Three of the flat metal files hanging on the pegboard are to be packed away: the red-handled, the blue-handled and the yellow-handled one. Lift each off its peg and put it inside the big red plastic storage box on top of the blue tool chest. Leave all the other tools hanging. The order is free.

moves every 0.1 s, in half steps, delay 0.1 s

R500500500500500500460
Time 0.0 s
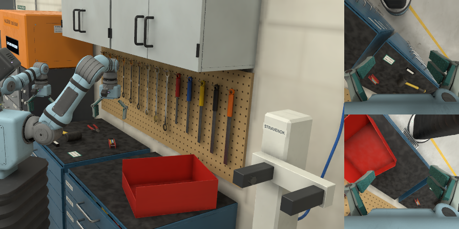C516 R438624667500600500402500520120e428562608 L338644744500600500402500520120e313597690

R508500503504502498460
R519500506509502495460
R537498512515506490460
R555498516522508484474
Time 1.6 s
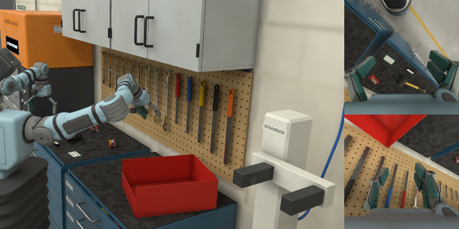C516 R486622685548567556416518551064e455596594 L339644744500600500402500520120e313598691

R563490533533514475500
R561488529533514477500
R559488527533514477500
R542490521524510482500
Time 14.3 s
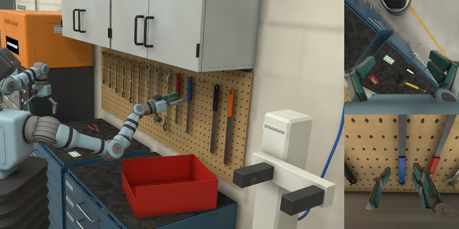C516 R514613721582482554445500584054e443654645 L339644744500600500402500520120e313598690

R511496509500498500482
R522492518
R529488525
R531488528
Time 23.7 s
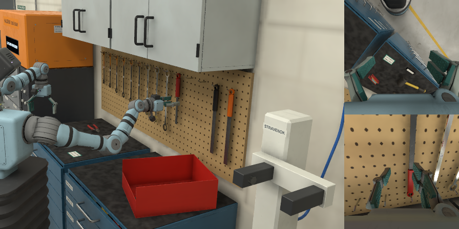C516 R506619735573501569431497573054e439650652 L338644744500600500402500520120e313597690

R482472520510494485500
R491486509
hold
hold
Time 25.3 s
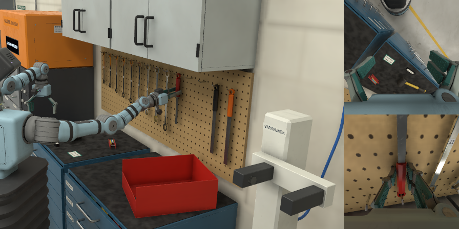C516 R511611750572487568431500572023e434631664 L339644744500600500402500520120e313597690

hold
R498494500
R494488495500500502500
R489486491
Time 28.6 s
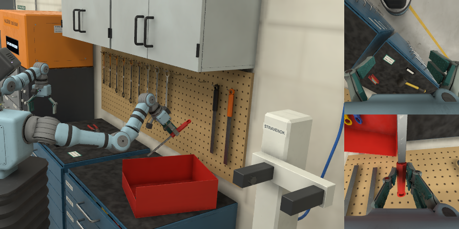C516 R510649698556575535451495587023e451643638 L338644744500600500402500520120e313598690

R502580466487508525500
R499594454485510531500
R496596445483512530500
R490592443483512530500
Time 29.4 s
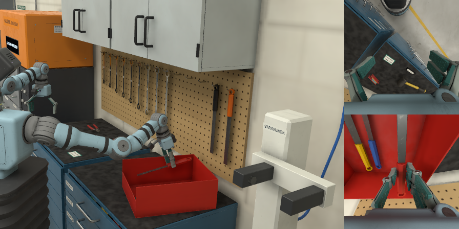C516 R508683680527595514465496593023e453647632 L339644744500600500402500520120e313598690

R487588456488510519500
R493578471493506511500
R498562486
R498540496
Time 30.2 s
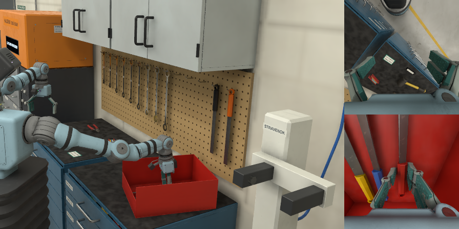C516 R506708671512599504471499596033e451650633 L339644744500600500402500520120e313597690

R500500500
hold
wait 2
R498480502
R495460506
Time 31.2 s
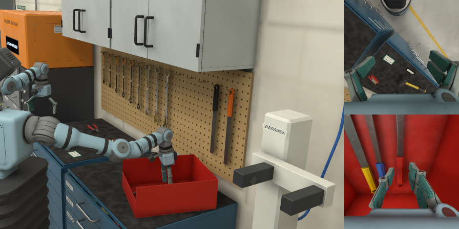C516 R506694672513599508471496596040e454646629 L339644744500600500402500520120e313598690

R500396502524500501500
R498398502524500501500
R494400499524500501500
R492408499522500500500
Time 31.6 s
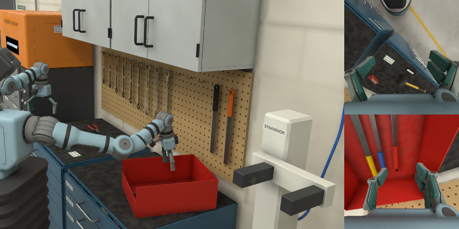C516 R506675673515596522471483594070e457641622 L339644744500600500402500520120e313598690

R494430499518500500500
R496452502512498499500
R498476502506498501500
hold
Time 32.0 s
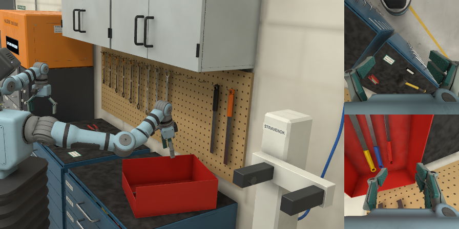C516 R505660673516593534470472591070e459635616 L338644744500600500402500520120e313598690

hold
hold
hold
R498498498
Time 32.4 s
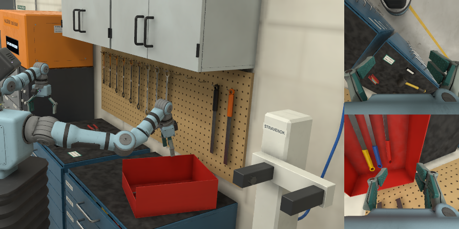C516 R505659673515593534470471591070e459635616 L339644744500600500402500520120e313598690

hold
hold
hold
hold
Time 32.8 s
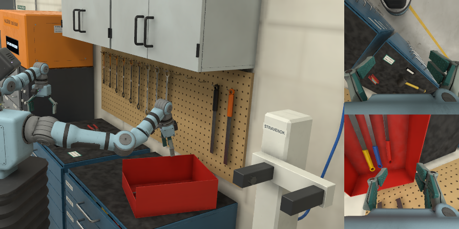C516 R505659673516593534470471591070e459635616 L338644744500600500402500520120e313598690

hold
hold
hold
hold
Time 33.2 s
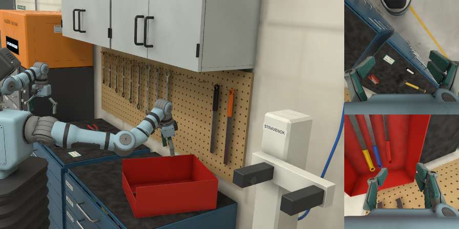C516 R505659673515593534470471591070e459635616 L339644744500600500402500520120e313598690

hold
hold
hold
hold
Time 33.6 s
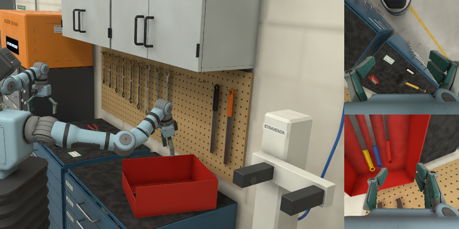C516 R505659673515593534470471591070e459635616 L339644744500600500402500520120e313598690

done
